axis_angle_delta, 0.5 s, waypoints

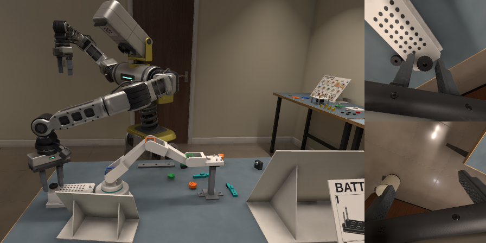R 292 -279 382, 0 0 -100, 0 100 0, 110. L 549 216 66, 0 0 -100, 100 4 0, 37. Base. Camera 767 1010 513, -69 -67 -28, -70 71 4

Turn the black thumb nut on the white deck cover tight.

right position: 0.0 0.0 0.0
left position: 0.0 0.0 0.1; rotation: 0.00 0.00 1.00 36.9; gripper: 0.0
base: 0.0 0.0 0.0
